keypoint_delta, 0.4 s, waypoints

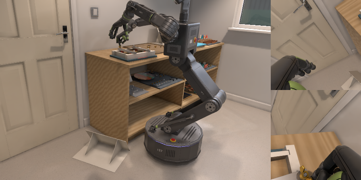R -125 338 1952, 0 100 -1, -100 0 7, 0, tips 21 44 80, 17 49 125, 6 44 75, -10 40 66, -22 38 60. L -94 197 1437, 0 100 0, 83 0 -55, 96, tips 15 12 123, 21 -106 124, 4 -106 125, -13 -107 122, -28 -104 102. Base. Camera 1254, 1 37 93, 100 -3 0

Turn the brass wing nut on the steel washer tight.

R515500475500500500500500500t500500500i500499500m500499500r500500500l500500500 L500500499502500501501500501 B500500500
